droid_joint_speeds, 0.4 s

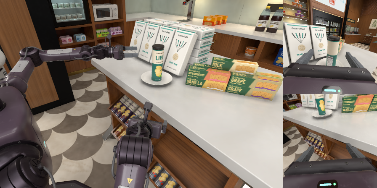R joints 22 58 6 131 -69 -11 92, 511 -186 882, 72 53 -45, 59 -81 0, 110. L joints 119 60 -115 93 2 5 104, 714 197 1032, 82 -57 1, -57 -82 0, 110. Torso joints 457. Camera 180 -550 1335, 51 66 -55, 79 -61 0

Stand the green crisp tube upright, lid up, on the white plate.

[-0.02, -0.01, 0.00, 0.00, 0.01, -0.01, -0.01, 0.00, 0.09, 0.09, -0.07, 0.05, -0.01, 0.05, 0.00, 0.00, 0.004]
